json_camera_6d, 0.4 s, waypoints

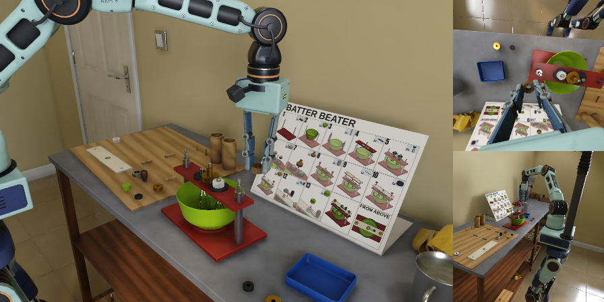R 69 23 782, -2 91 40, -88 -20 42, 26. Base. Camera 559, 0 -92 -39
{"arm": {"position": [0.069, 0.023, 0.782], "rotation": [-0.469, 0.350, -0.811, -0.883, -0.203, 0.423], "gripper": 0.026}, "base": [0.000, 0.000, 0.000]}

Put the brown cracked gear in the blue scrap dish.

{"arm": {"position": [0.131, 0.088, 0.745], "rotation": [-0.852, 0.220, -0.475, -0.523, -0.328, 0.786], "gripper": 0.001}, "base": [0.000, 0.000, 0.000]}
